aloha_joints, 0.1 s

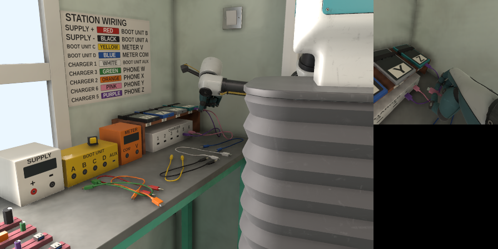R joints -3 34 100 -11 -87 102, 395 -527 127, 27 -11 -96, -4 -99 11, 2, tips 19 34 106, 19 57 108, 6 45 62, -10 43 56, -22 42 51. Torso joints 434. Base. Camera 69 648 361, 31 -92 -23, -95 -32 0
[-0.046, 0.597, 1.751, -0.186, -1.517, 1.772, 0.02, 0.019, 0.034, 0.106, 0.019, 0.057, 0.108, 0.006, 0.045, 0.062, -0.010, 0.043, 0.056, -0.022, 0.042, 0.051, 0.434, 0.000, 0.000, 0.000]

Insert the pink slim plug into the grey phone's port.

[-0.067, 0.594, 1.721, -0.179, -1.419, 1.736, 0.00, 0.019, 0.041, 0.102, 0.020, 0.050, 0.104, 0.006, 0.045, 0.063, -0.010, 0.043, 0.056, -0.022, 0.042, 0.052, 0.434, 0.000, 0.000, 0.000]
